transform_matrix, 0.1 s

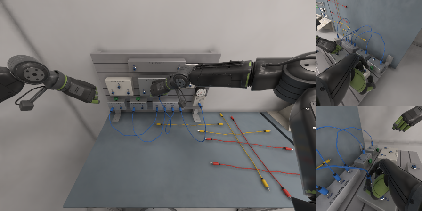R 605 -3 1099, 70 -3 -71, -8 99 -13, 3, tips 20 34 106, 19 57 108, 6 45 63, -10 43 56, -22 41 51. L 516 328 1145, 73 29 -61, 7 86 50, 13, tips 18 -27 107, 17 -67 108, 6 -44 75, -10 -40 66, -21 -39 60. Base. Head 0 40. Camera 105 1 1439, 76 0 -64, 0 -100 0
right matrix: -0.706 -0.085 0.703 0.605 -0.152 0.988 -0.034 -0.003 -0.692 -0.131 -0.710 1.099; gripper: 0.003; thumb: 0.020 0.034 0.106; index: 0.019 0.057 0.108; middle: 0.006 0.045 0.063; ring: -0.010 0.043 0.056; little: -0.022 0.041 0.051
left matrix: -0.676 0.073 0.734 0.516 0.410 0.864 0.291 0.328 -0.613 0.497 -0.614 1.145; gripper: 0.013; thumb: 0.018 -0.027 0.107; index: 0.017 -0.067 0.108; middle: 0.006 -0.044 0.075; ring: -0.010 -0.040 0.066; little: -0.021 -0.039 0.060
base: 0.000 0.000 0.000
head: -0.001 0.700

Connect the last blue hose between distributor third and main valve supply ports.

right matrix: -0.706 -0.083 0.704 0.613 -0.151 0.988 -0.035 -0.003 -0.692 -0.131 -0.710 1.098; gripper: 0.000; thumb: 0.020 0.053 0.095; index: 0.022 0.039 0.096; middle: 0.006 0.045 0.062
left matrix: -0.676 0.074 0.733 0.518 0.410 0.865 0.291 0.329 -0.612 0.497 -0.615 1.144
